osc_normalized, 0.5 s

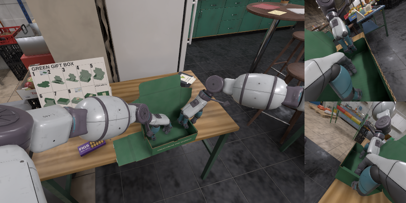R 709 -126 833, 1 0 -100, -6 100 0, 5, tips 22 47 151, 28 72 154, 6 74 154. L 713 34 802, 0 0 -100, -32 95 0, 56, tips 21 -18 153, 29 -94 154, 6 -95 154. Base. Camera 243 205 1505, 71 -20 -68, -28 -96 -1

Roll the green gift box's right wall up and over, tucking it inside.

[-0.010, -0.002, -0.049, -0.003, -0.001, -0.014, 1.00, -0.006, -0.043, 0.022, 0.000, 0.027, 0.012, 0.004, 0.011, 0.005, 0.000, 0.000, 0.000, 0.000, 0.000, 0.000, 0.32, 0.001, 0.006, -0.002, 0.000, 0.000, 0.000, 0.002, -0.006, -0.001, 0.000, 0.000, 0.000]
